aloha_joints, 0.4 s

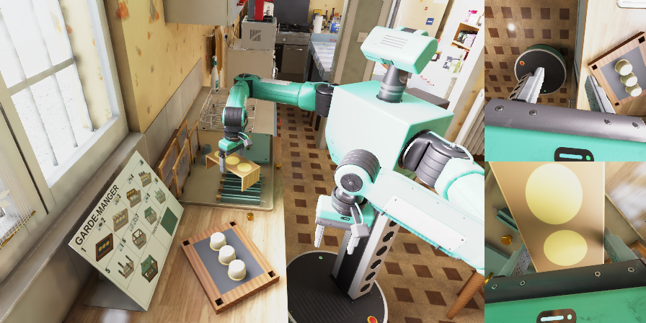R joints 80 60 -81 122 -94 94 129, 482 -278 155, -1 -1 -100, 92 38 -1, 100. L joints 97 62 -77 118 -78 105 -72, 484 301 298, 0 -1 -100, 77 -64 0, 63. Torso joints 729. Base. Camera 896 624 837, -37 -74 -56, -90 43 4
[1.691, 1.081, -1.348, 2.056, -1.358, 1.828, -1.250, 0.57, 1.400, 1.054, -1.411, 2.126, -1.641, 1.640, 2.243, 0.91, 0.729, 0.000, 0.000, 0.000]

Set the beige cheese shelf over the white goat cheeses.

[1.689, 1.083, -1.348, 2.058, -1.359, 1.826, -1.250, 0.57, 1.426, 0.729, -1.433, 1.970, -1.659, 1.655, 2.555, 0.82, 0.731, 0.000, 0.000, 0.000]
